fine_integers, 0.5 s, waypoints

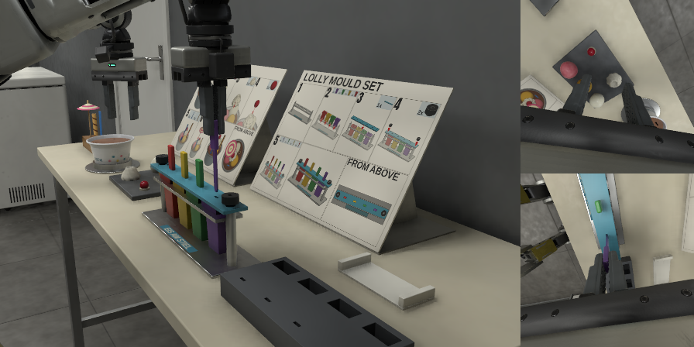R 397 -57 218, 0 0 -100, 100 -5 0, 7. L 396 361 182, 0 -1 -100, -61 79 -1, 46. Base. Camera 12 -776 374, 53 80 -27, 84 -55 -1
39676,-5734,21849,22679,21678,32,672,39611,36096,18202,-10077,29743,-95,4572,0,0,0

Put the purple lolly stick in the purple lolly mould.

39701,-5861,21233,22709,21719,40,0,39601,36075,18181,-10076,29754,-91,4572,6,0,0
